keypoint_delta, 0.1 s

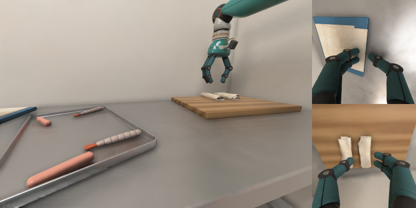R 250 5 520, 0 100 0, -98 0 -21, 47, tips 0 -33 145, 12 31 146, -12 31 147. L -434 84 228, -11 94 33, 29 35 -89, 20, tips 0 19 145, 12 -19 147, -12 -18 146. Base. Head -18 12. Camera 956, 0 21 98, 100 0 0

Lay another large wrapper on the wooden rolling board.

R500500500504501501495501500t500500500i500500500m500501500 L499503499501501498499497505t500501501i500500500m500500500 B500500500
